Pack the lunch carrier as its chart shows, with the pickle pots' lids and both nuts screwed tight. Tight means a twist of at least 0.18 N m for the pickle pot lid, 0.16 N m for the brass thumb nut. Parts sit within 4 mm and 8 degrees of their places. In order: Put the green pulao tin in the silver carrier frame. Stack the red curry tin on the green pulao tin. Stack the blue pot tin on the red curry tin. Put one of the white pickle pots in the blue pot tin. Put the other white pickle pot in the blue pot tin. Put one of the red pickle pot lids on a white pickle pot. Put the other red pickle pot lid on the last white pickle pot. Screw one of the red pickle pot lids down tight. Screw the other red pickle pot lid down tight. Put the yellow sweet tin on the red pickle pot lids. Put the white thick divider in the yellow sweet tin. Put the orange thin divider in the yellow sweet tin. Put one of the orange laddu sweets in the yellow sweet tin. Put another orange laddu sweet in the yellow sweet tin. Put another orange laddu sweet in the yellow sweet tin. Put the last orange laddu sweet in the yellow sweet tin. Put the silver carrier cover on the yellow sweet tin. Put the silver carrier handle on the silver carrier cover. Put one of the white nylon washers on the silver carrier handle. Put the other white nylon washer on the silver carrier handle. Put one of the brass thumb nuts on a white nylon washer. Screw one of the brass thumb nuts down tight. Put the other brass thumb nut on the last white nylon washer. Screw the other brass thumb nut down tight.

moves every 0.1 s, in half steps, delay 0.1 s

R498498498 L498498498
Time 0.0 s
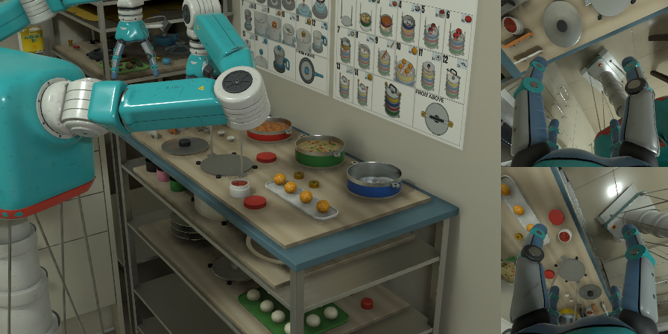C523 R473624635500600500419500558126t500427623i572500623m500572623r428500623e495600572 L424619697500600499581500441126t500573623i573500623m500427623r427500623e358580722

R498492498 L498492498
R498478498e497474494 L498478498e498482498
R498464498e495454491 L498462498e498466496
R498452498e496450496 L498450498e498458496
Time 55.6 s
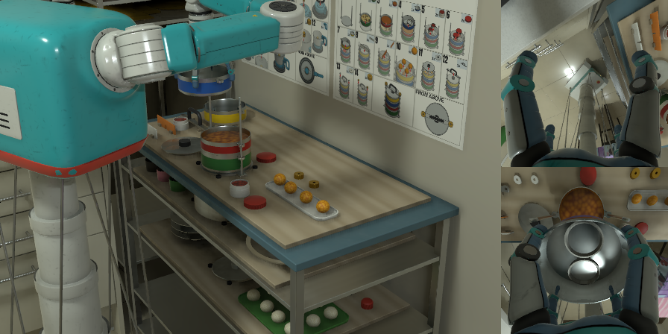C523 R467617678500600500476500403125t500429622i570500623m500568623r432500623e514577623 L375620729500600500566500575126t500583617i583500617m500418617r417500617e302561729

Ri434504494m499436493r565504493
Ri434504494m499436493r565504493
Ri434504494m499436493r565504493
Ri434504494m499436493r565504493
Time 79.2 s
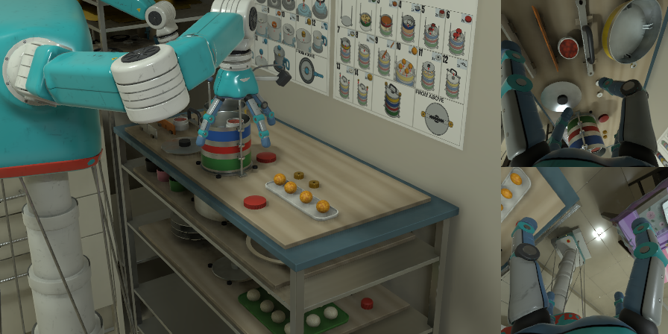C523 R492613563500600500422500437126t500417617i583500617m500583617r417500617e463570496 L449651753526596498530493595058t500536623i596500608m500465623r410500614e369569765

L472562544488456501500
L479552528492470501500
L489538515498486500500
L496520504500494500500
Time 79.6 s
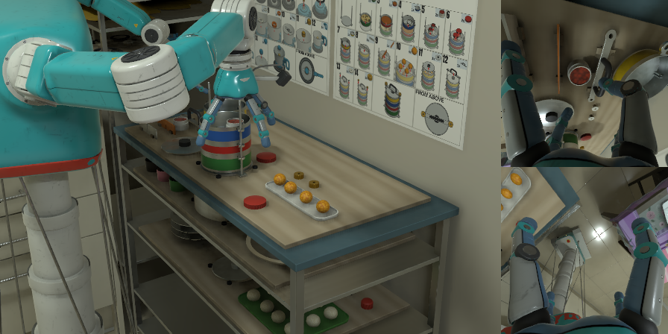C523 R492613563500600500422500437126t500417617i583500617m500583617r417500617e463570496 L444663760526596498507500600058t500536623i596500608m500465623r410500614e369572765

hold
hold
L498496500
hold
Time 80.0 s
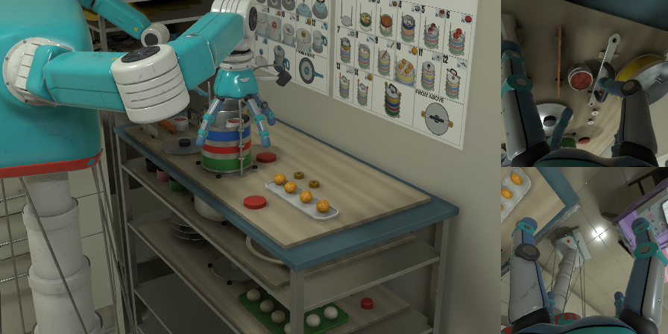C523 R492613563500600500422500437126t500417617i583500617m500583617r417500617e463570496 L444664760526596499506500600058t500536623i596500608m500465623r410500614e369573766

hold
Lr494500495
Lt500494499i499500501m500508499
Lt500498500i500500499m500502500r494500495
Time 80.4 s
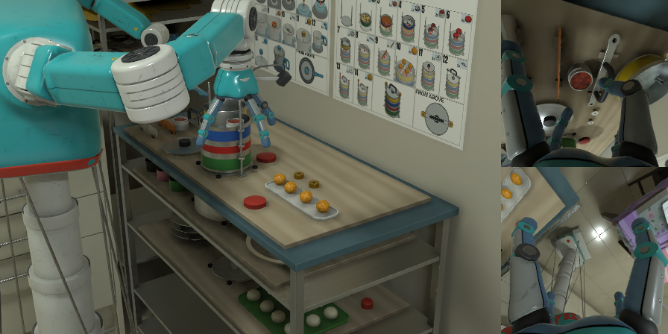C523 R492613563500600500422500437126t500417617i583500617m500583617r417500617e463570496 L444664760526596499506500600056t500535623i596500608m500465623r407500612e369573765

Lt500493498i498500501m500511497r498500498
Lt500501500i501500500m500498500r498500498
Lr499500499
Lt500503501i501500500
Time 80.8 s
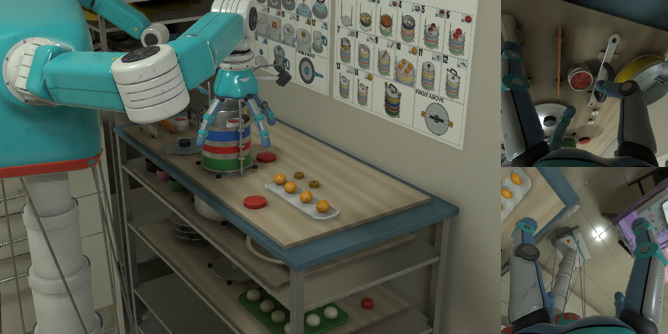C523 R492613563500600500422500437126t500417617i583500617m500583617r417500617e463570496 L444664760526596499506500600049t500532622i596500608m500469622r404500609e369573765

Lm500497501
hold
L500500500
L502512502500502498500
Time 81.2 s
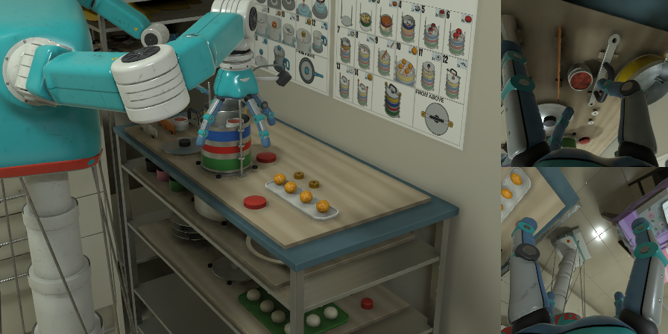C523 R492613563500600500422500437126t500417617i583500617m500583617r417500617e463570496 L444664760526596499506500600054t500533623i596500609m500466623r404500608e369573766

L504528504
L502536502
L502536502e518518502
L500534500
